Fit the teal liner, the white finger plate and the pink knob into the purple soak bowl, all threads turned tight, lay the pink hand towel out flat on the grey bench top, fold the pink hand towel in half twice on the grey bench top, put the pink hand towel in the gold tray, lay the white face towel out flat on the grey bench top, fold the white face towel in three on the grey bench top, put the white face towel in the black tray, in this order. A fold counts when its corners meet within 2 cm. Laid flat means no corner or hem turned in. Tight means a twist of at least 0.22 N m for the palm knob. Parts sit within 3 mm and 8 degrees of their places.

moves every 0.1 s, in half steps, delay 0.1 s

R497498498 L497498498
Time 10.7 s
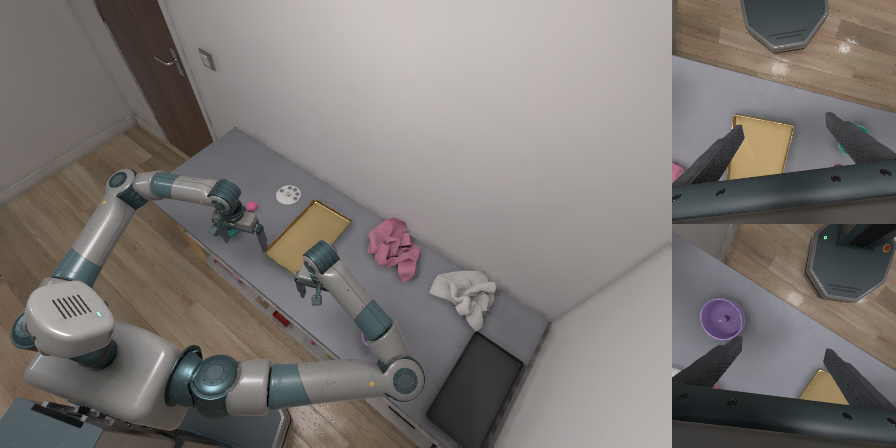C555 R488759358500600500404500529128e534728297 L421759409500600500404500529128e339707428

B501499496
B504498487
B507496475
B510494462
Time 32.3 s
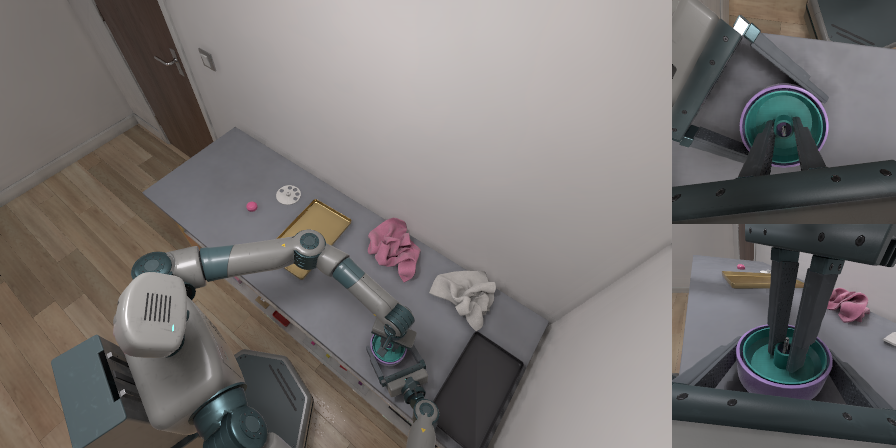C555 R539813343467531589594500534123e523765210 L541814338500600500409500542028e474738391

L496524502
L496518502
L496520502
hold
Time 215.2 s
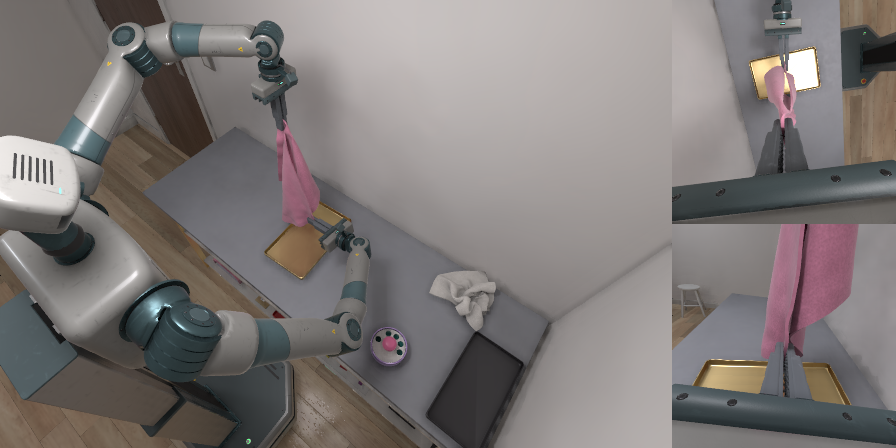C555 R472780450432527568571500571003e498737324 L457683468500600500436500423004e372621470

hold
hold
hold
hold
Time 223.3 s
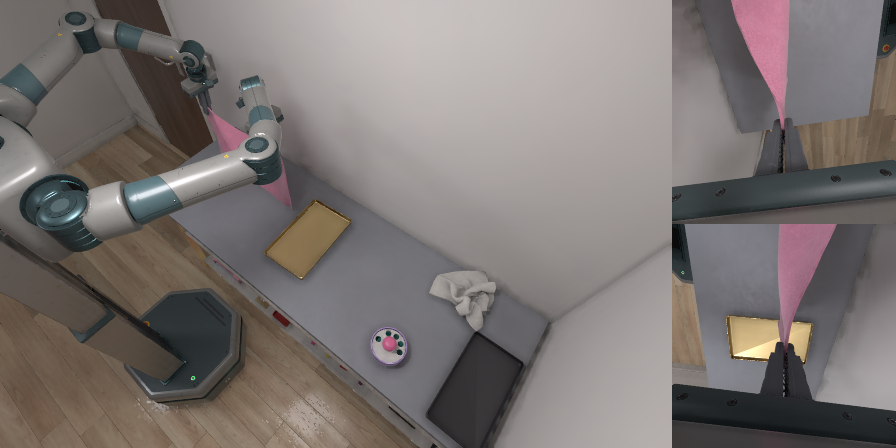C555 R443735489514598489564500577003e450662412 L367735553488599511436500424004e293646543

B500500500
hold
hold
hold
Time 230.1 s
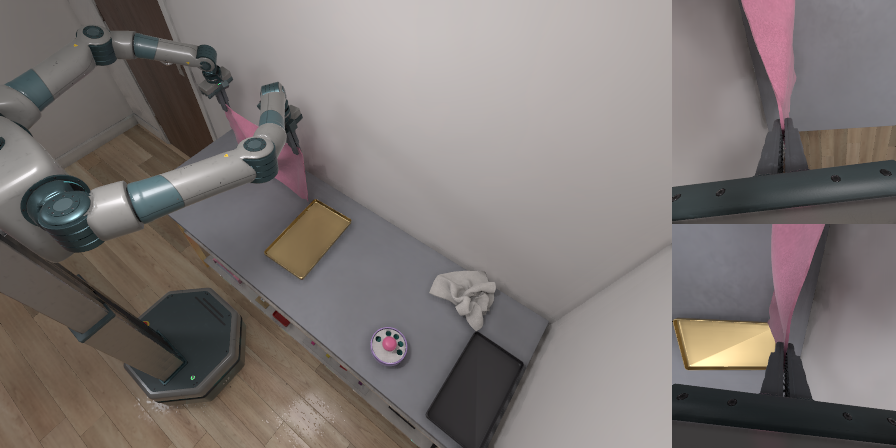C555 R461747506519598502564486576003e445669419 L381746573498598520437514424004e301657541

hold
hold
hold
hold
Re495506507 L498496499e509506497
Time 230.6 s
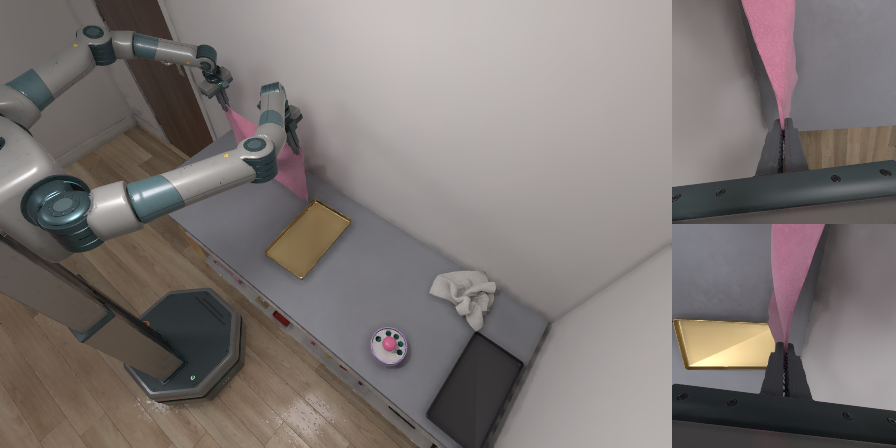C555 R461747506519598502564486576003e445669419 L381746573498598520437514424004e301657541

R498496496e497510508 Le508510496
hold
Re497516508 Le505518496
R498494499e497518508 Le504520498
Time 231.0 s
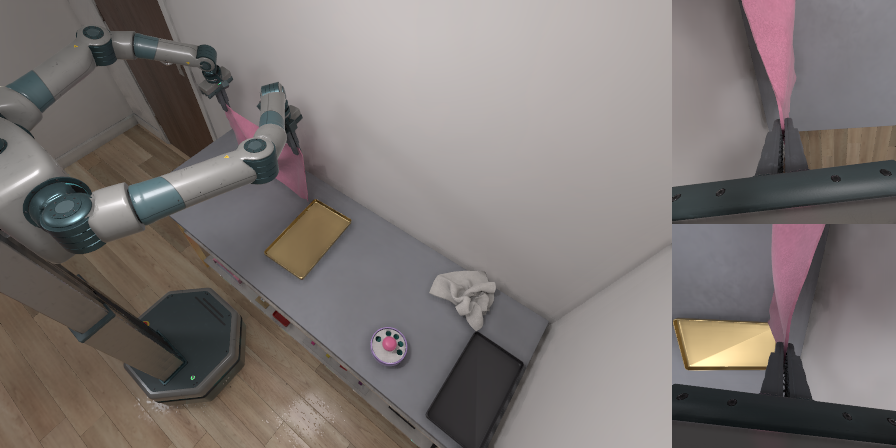C555 R461747505519598502564486576003e446670419 L381746573498598520436514424004e301657541

Re497524508 Le504526498
Re497522508 Le502524497
Re497524508 Le505526496
Re497526508 Le505528496
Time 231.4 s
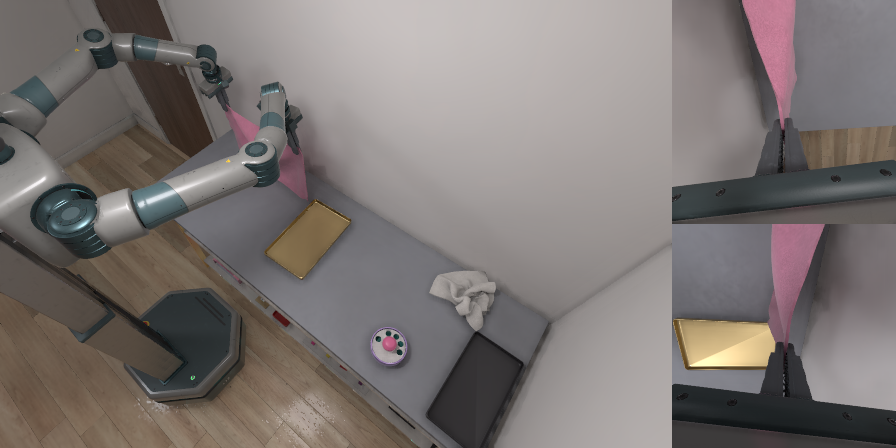C555 R461747506519598502564486576003e446673419 L381746573498598520437514424004e300661541

Re497526508 Le505528496
Re494524508 Le508528496
Re494524508 Le506528495
Re494528508 Le506530495
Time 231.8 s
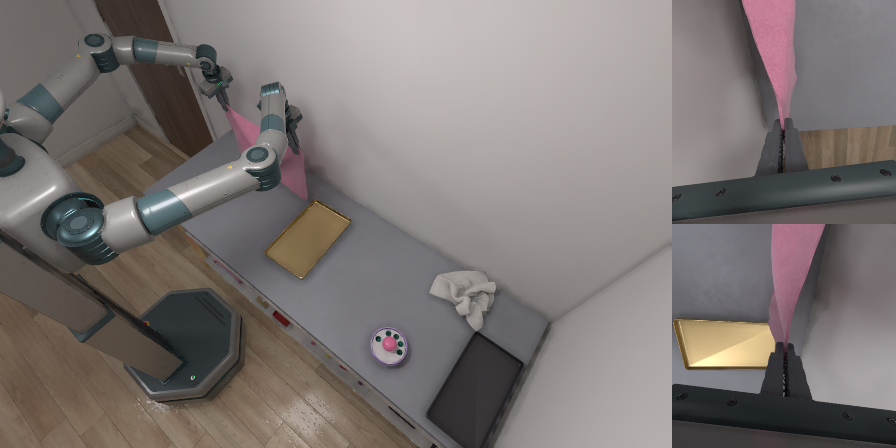C555 R461747506519598502564486576003e446677418 L381746573498598520437514424004e299665541

Re494528508 Le506530495
Re494528508 Le506530495
Re493526510 Le507528493
Re493528510 Le507530493
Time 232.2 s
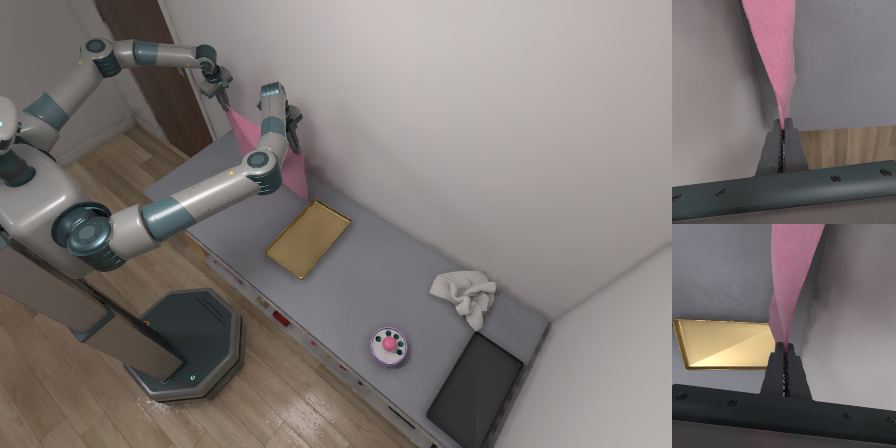C555 R461746506519598502564486576003e446681418 L381746573498598520436514424004e299669541

R498498499e493524510 Le509528494
Re493518510 L499498497e509524494
hold
Re494510508 Le509514497
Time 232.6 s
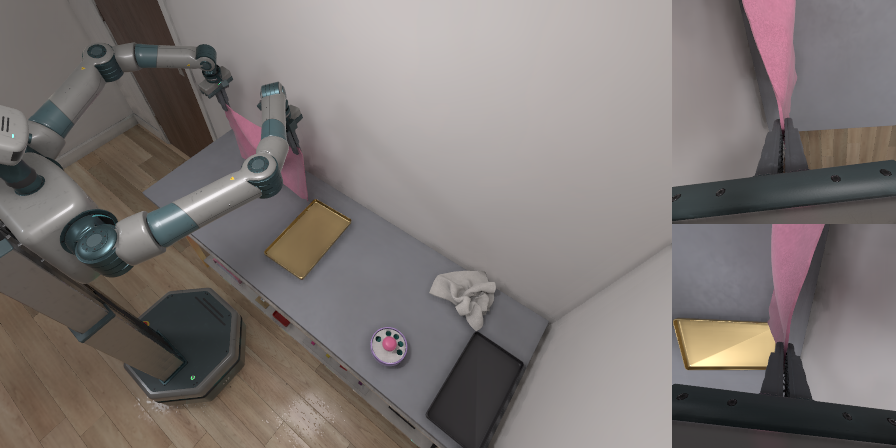C555 R461747506519598502564486576003e446684419 L381746573498598520437514424004e298672540

hold
hold
hold
hold
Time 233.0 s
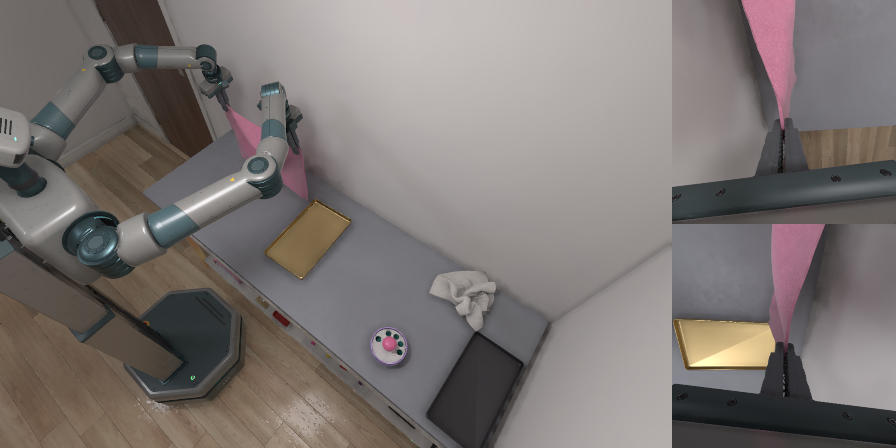C555 R461747506519598502564486576003e446685419 L381746573498598520437514424004e299672540

hold
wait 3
R491504489504500498500 L490504490501500498500
R486512478505500496500 L483512483503500495500
R478522468507500493500 L472522473507500493500
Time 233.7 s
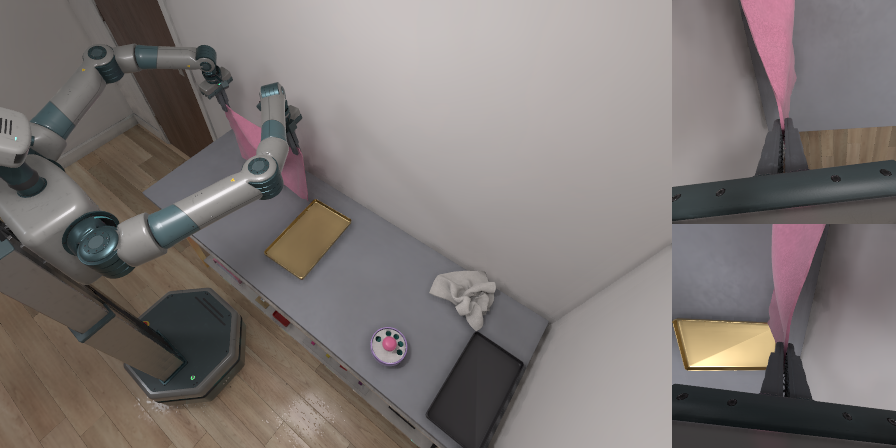C555 R460748505520598503564484576003e447685416 L380747572499598520437515424004e296673541

R471530461509500494500 L468528468508500491500
R468536458509500494500 L466532462508502491500
R468538458508500496500 L466536462507500493500
R469540461508500496500 L467538463506500495500
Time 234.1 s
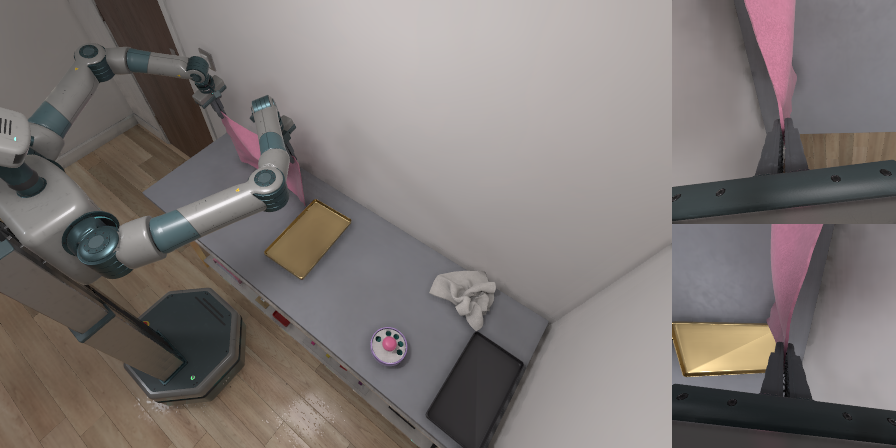C555 R455754498524597508563478575003e452689408 L374753566504597526437523425004e287673544

R469540461506500495500 L467542463505500496500
R469542461506500495500 L467542463503500495500
R469540461505500496500 L466544462503500495500
R469538461507500497500 L466542462505500493500e474516506
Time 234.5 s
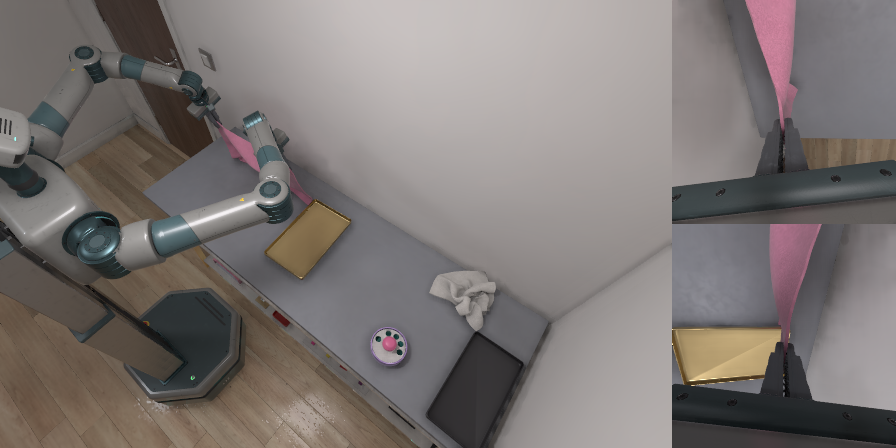C555 R450761491527595512562473574003e454693401 L369761560507596529438527426004e281676546

R469538461507500497500 L464542461506500495500
R469542461505500496500 L466540462506500495500
R469540464505500496500 L467538460505500496500
R469540464505500496500e506520477 L467540463503500495500
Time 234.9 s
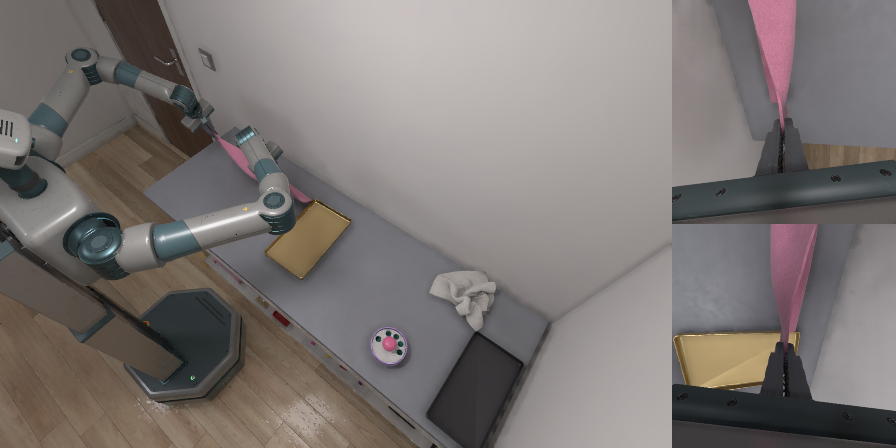C555 R445768485529594515561469573003e456698396 L363768553510594532439531427004e276679547

R469540464505500496500 L467542463503500495500
R467540463505498496500 L466542462503500495500
R466542462505498496500 L466542462505500496500
R467542463508500496500 L467540463505500496500
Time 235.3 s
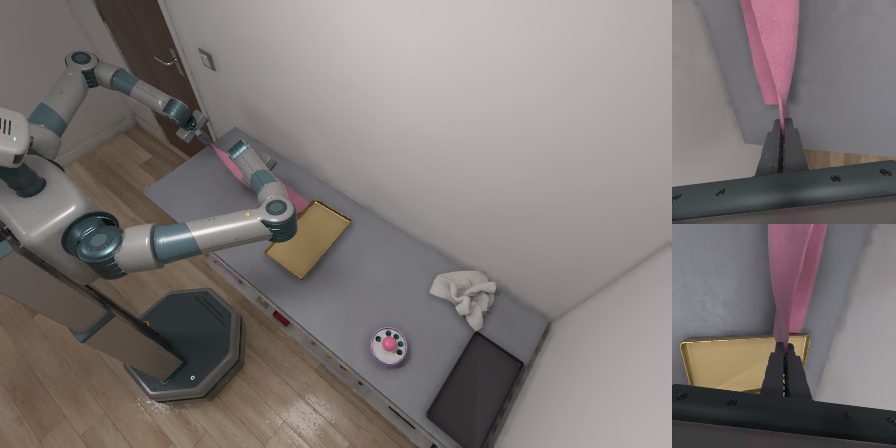C555 R439776479531593518560466572003e457702392 L357776547512593535440535428004e273683548

R467542463508500496500 L467542463505502496500
R467544463505500496500 L467542463503502495500
R467542463505500496500 L467542463503500495500
R467540463 L467542463503500495500
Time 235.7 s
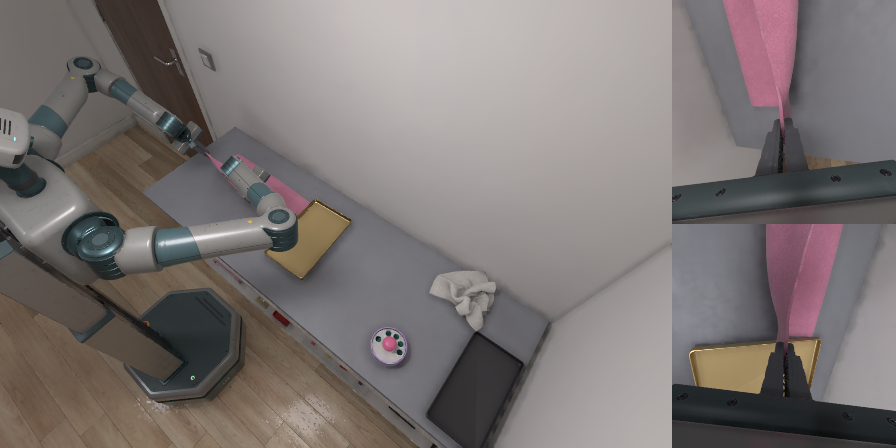C555 R434783473533592522559462571003e457707388 L352783541515592537440538429004e270689548

R467540463504500498500 L469542461
R467540463 L469542461502500497500e500532500
R466542462e498530492 L470542460
R466544462503500499500 L470542460
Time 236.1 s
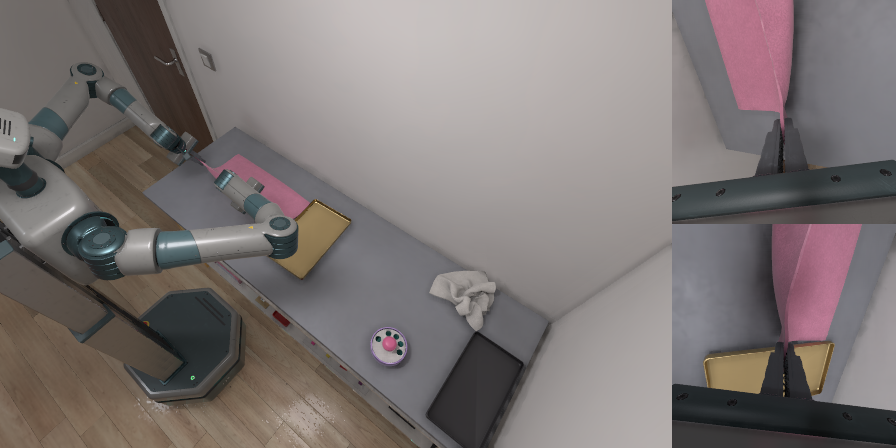C555 R428791466534591523559460570003e457713386 L347791534517591539441541430004e269694548

R466544462 L470542460
R467546463 L467544460
R467544463 L467544460
R467546463 L467544460498502499500
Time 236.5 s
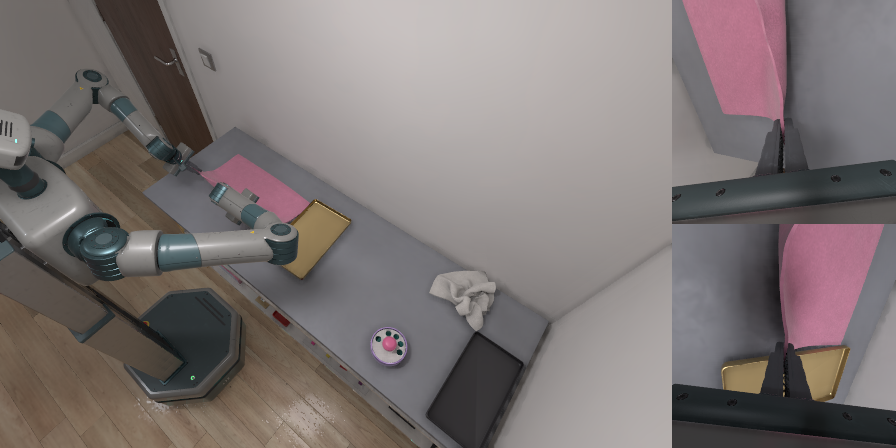C555 R422799460534591524559459570003e456719384 L341799527517591538441541430004e269701548

R467544463 L467544463
R469544461502498501500 L467542463e496538495
R467542460 L469540461
R465538459 L468536458499500497500
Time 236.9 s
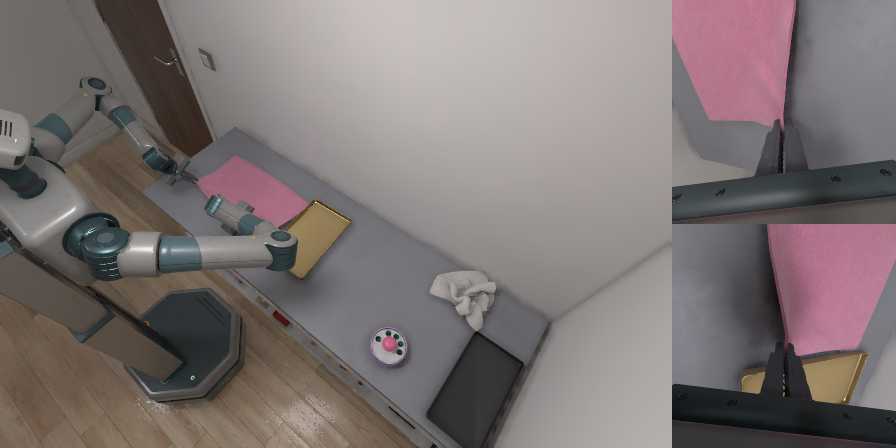C555 R417807453534591525559459570003e455725381 L336807521518591538441540430004e268708548

R462534457502500501500 L466534457
R460530455502500501500 L462530457499502497500
R461526454503498502500e495524482 L463526455498502496500e492532494
R462524457 L465522456
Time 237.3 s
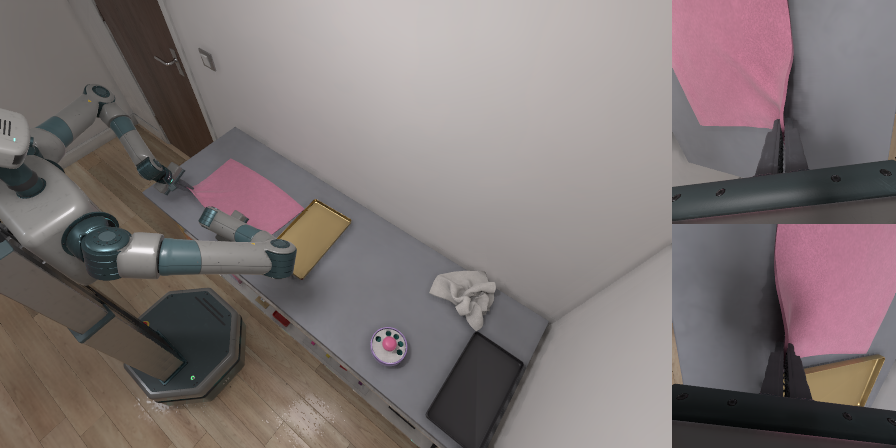C555 R411813446533591526559459570003e453731378 L330813513519591537441541430004e266716546

R466520462502498504500 L469520461
R473514469 L474516467498502499500
R480510476 L480512476
L489506485
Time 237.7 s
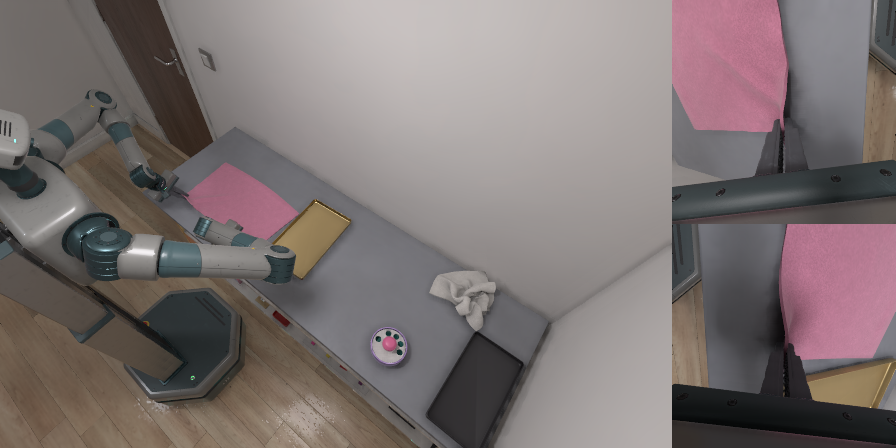C555 R406816440531591527559460570003e452735376 L325816508521591536441541430004e265720545

R493502493
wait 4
L498500499
L500500500
hold
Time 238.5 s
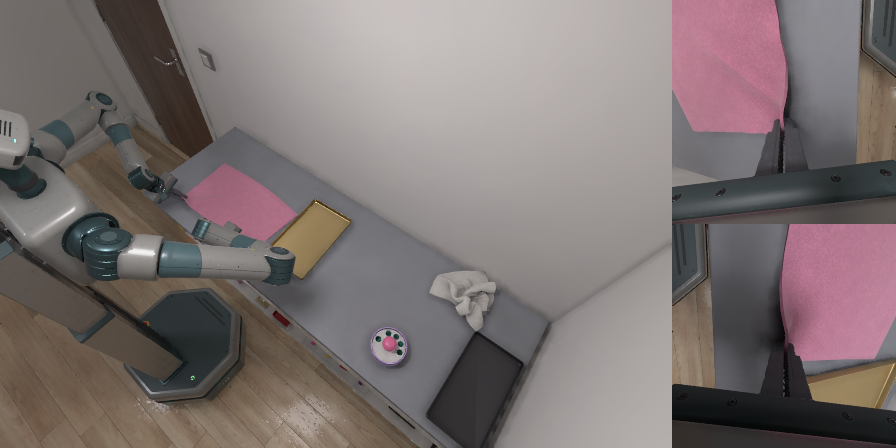C555 R405817439531591527559460570003e452735376 L325816507521591536441541430004e265721545

hold
hold
R502498501501500498515 L502496501500500500512
R505496503501500498521 L502496504500500500520
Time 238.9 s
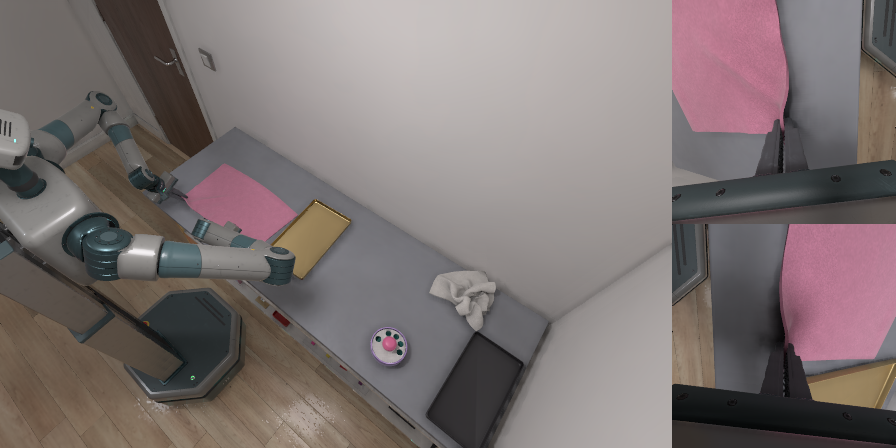C555 R405817439531591527559460570006e452735376 L325816507521591536441541430004e265721545

R504496505 L504496505
R502496504
hold
R500498500 L500498500
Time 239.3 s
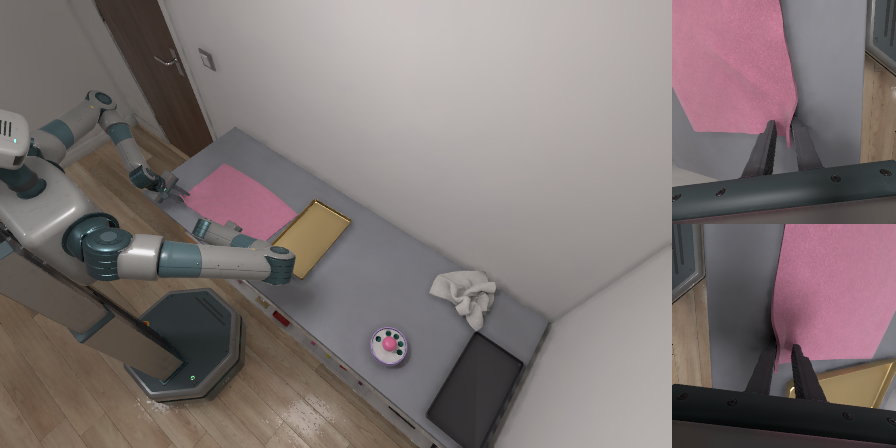C555 R406816440531591527559459570024e452735376 L326816508521591536441541430024e265720545

hold
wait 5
R495492494498500503500 L493490493497500501500
R489482488497500505505 L489480485496500502505
R482470480493500507500 L482470477494500505500
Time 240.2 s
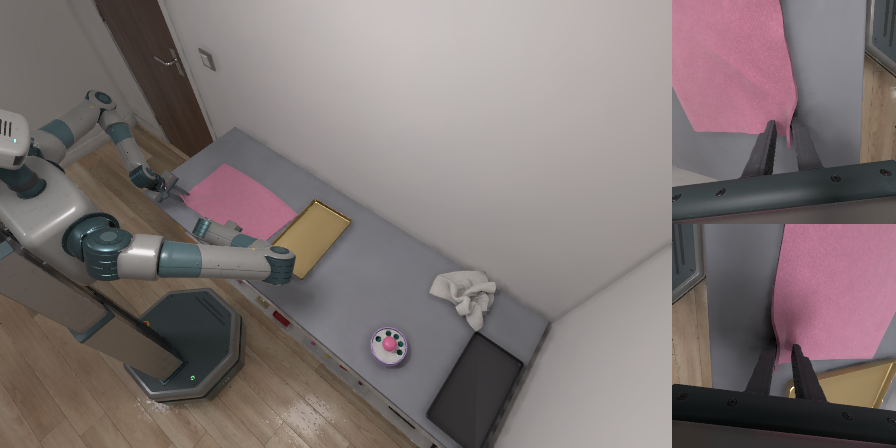C555 R405815440530592526559461570030e453734376 L325815507520592535441540430025e265719546

R480462476492500509500 L479464474490500508504
R482460477490500510500 L482460477487500508500
R485460483491498513505 L486456481485500507504e490450510
R489460488490498515500 L489458488484502506500
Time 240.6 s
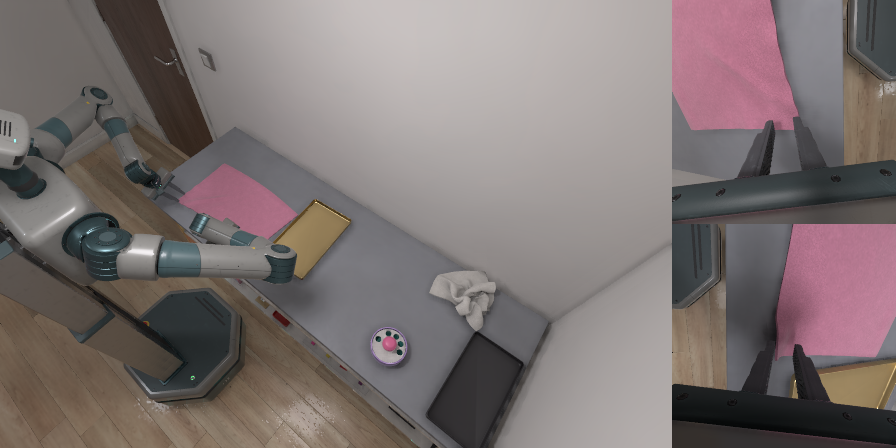C555 R402809436524595521561468572034e454730375 L322808503516595528439532427033e263714547

R491458489490498515504 L491458492484502506505
R493458493491498516500 L493460493483502507500
R492460494491498516500 L497460491483502507500
R493466495493498514500 L497466491485500504500
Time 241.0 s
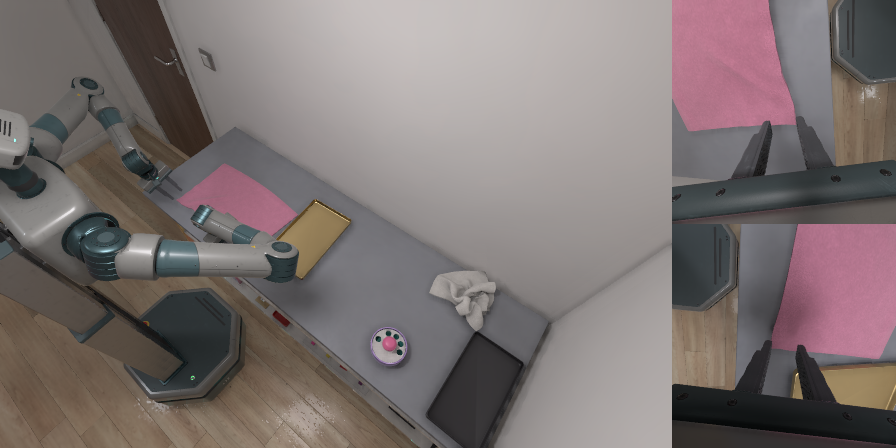C555 R401802435515598516563478575038e457723373 L321801502513597518437522426038e259705548

R495476497 L497474493491500503500
R495486497497500505500 L498484496494500501500
R497494498499500502505 L498494499497500501504
L498498499
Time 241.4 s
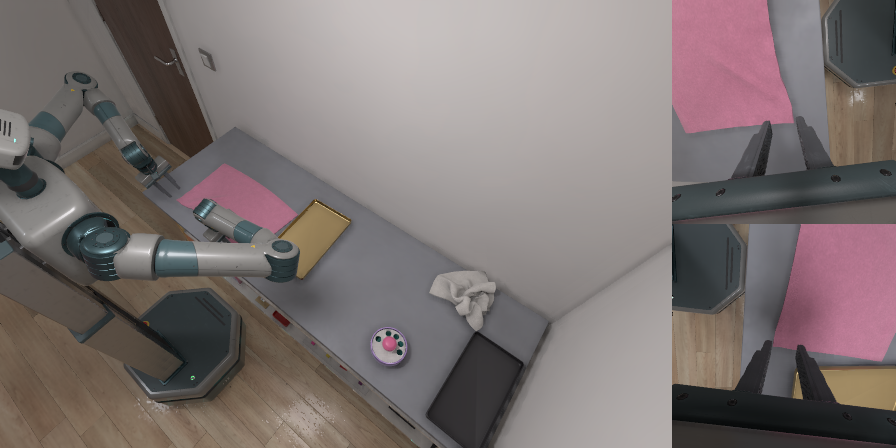C555 R400799434511598514563482575043e458720372 L321798501512598514437518425043e257702548

R498498499500500500497 L498500499500500500497
hold
R498498499
hold
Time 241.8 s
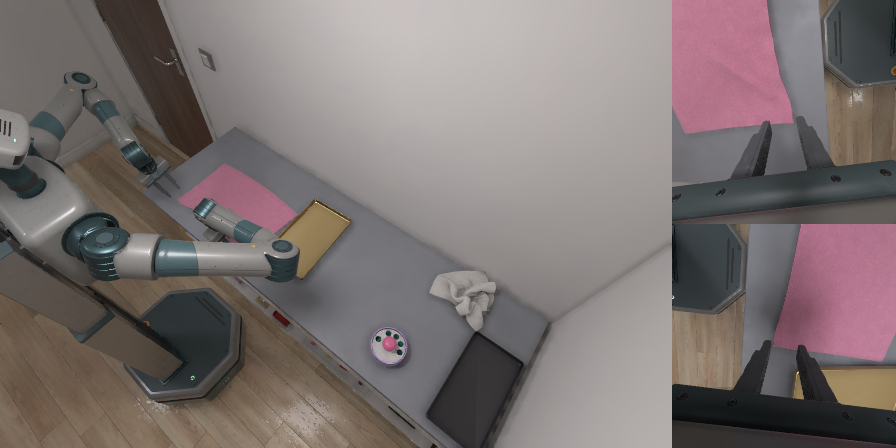C555 R400799435511598514563483575040e458720372 L321798501511598513437518425040e257702548

hold
B500498504
B498493515
B496486532
B495479548
L501496496 B495473559
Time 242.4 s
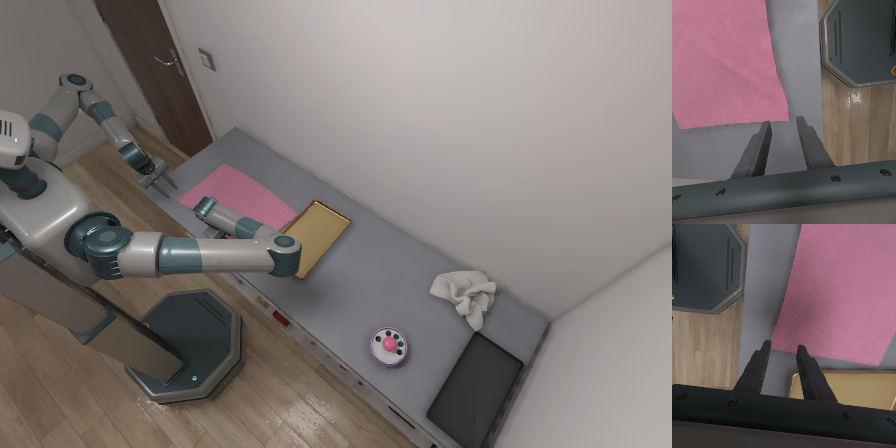C555 R399799438510598514558483579040e462720381 L316798499511598514442518421040e247702540

B494469567
B494468571
B494469569
B494472562
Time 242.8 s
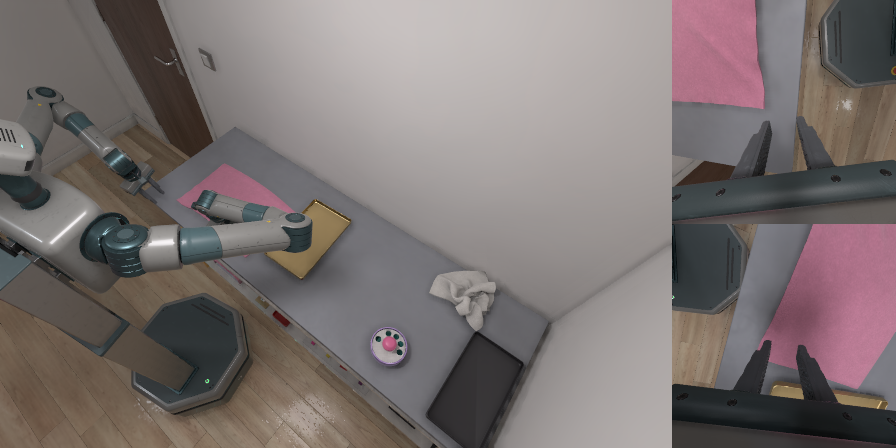C555 R397799447507598516542483589040e469720404 L303798491508598516458518411040e227702517

B495477552
B496484539
B498491522
hold
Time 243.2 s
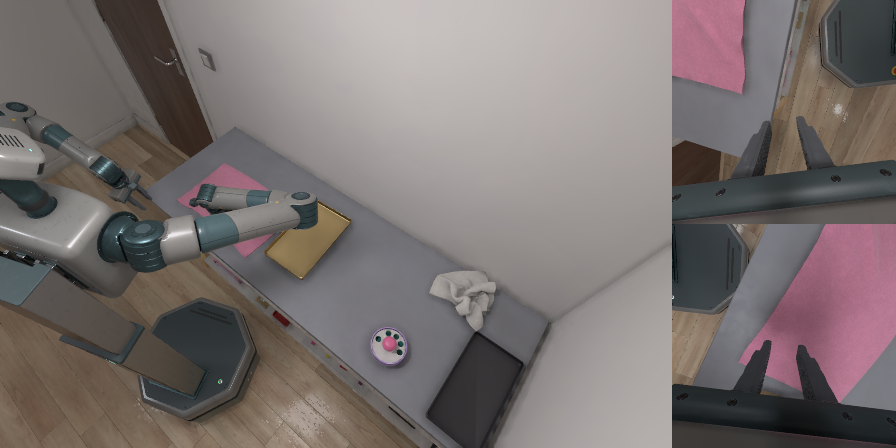C555 R394799453504598517529483594040e470720418 L295798484505598517471518406040e217702502

hold
hold
hold
hold
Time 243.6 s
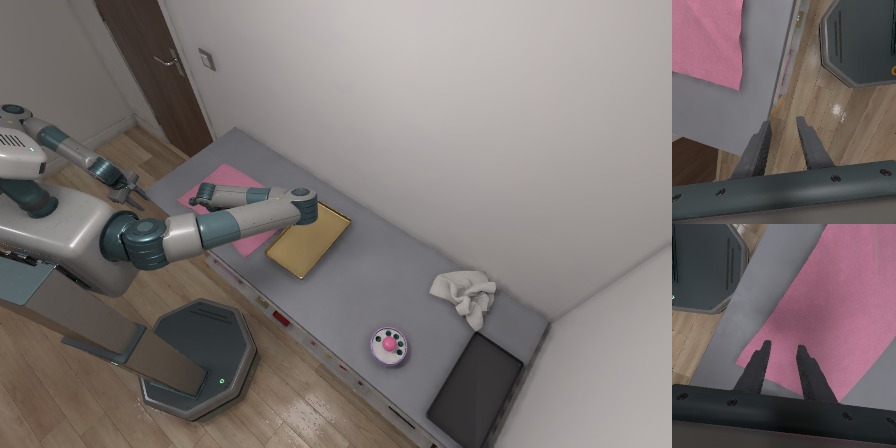C555 R393799454505598517529483594040e471720419 L294798484505598517472518406040e217702502

hold
hold
hold
R494500513500508500500 L504500501500496500500
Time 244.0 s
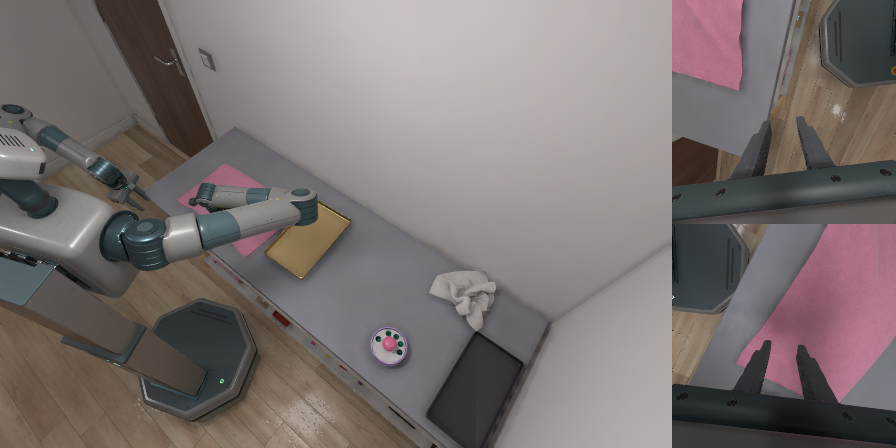C555 R393799454505598517529483594040e471720418 L294798484505598517471518406040e217702502

R491502528499518502500 L508500503498490499500
R485504550499528504500 L514502507498482499500
R483504563499536504500 L519504511496478499500
R479504573499540504500 L522506510496476499500
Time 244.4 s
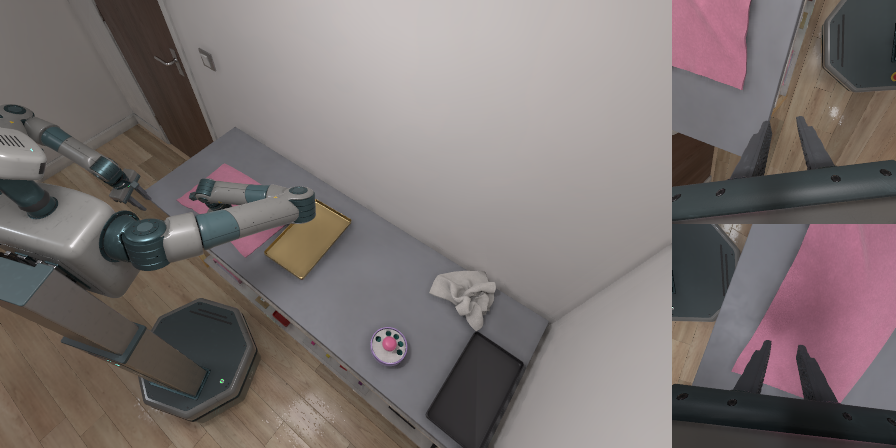C555 R391799461505599515542484589040e467722423 L296799485504599516480517403040e219703503

R478504574499542504500 L524506512496474499500
R476502576499544504500 L521504512497474498500
R475502575499544504500 L523504513497474498500
R475502575499544504500e456508552 L522504510497474498500
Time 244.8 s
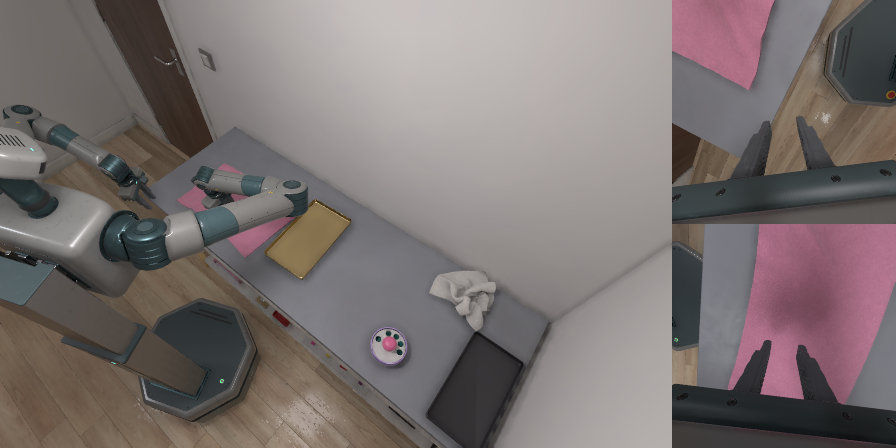C555 R387800475506599513565486575040e460725432 L300800488502599514495514401040e223705505

R478504574499542504504 L524504512497474498505
R480504574501542503500 L524504512497474498500e526504508
R482504572501542503497 L526504515497474498497
R479504573499542504500 L526504515496474499500
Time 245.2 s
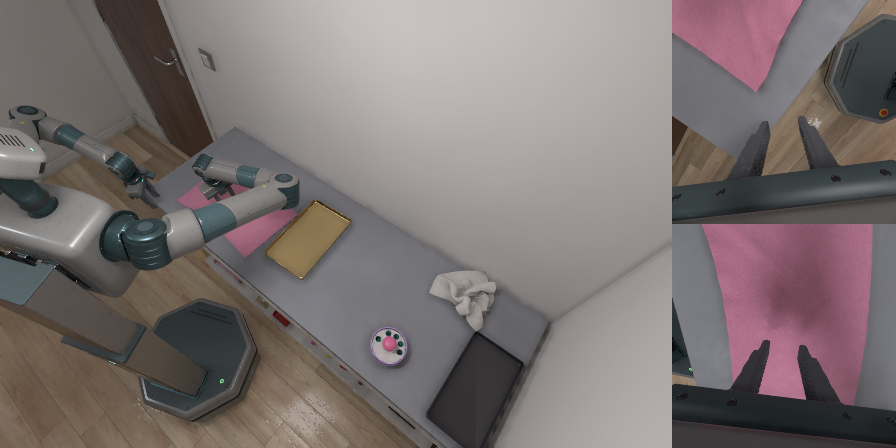C555 R384801488507599510582489556041e453726441 L305801490501599512511512401042e227706506

R478504574499542504500 L524504514496474499500
R475504575499542504500 L523504513496476499500
R475504575502544504500 L524504514498476499500
R474504572502544504500 L523506513498474499500
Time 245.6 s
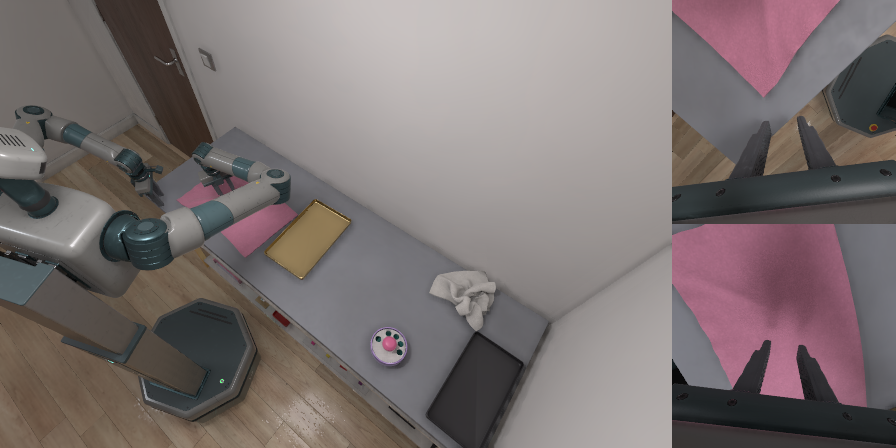C555 R379802501507600507594492533041e444728448 L309802493500600509526509404042e231707507

R477504572502542504504 L524506512497474498500
R480504571499542504500 L524506512497474498500
R480504571499542504500 L524504512497474498504
R480504571499542504500 L524504512497474498500
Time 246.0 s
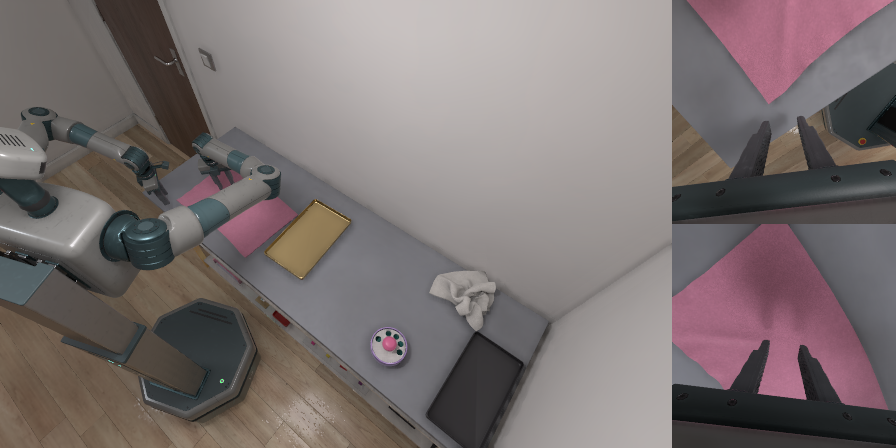C555 R376804514505600504600494507045e435730454 L313803496500600507542507409046e234710508

R480504571502542504500 L525502510497474498497
R479504573502542504500 L526502508496474499500
R476504576502544504503 L526504508496474499500e525506505
R474504577499544504500 L525506510497474498500
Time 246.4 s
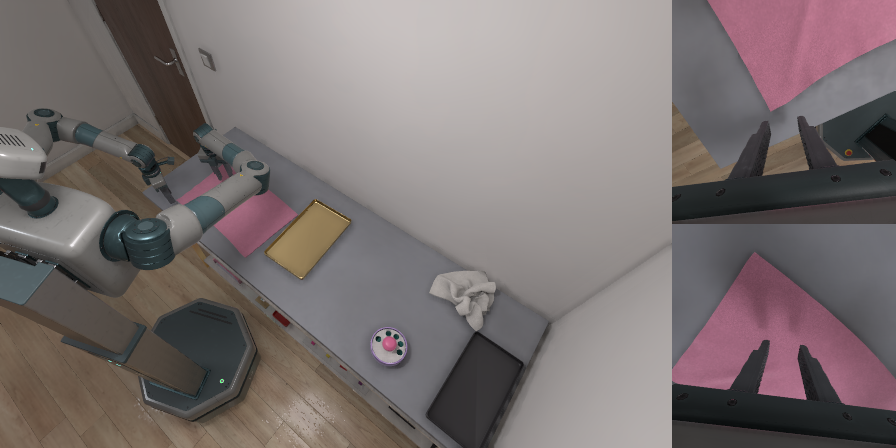C555 R372805527504600502598497481047e424731461 L317804498499600504556504417043e238712509

R474502577499542504497 L524506512498474499500
R476502576501542503500 L523506513498476499500
R478502574502542504500 L523504513497476498500
R481502570502540504500 L522504510497476498500
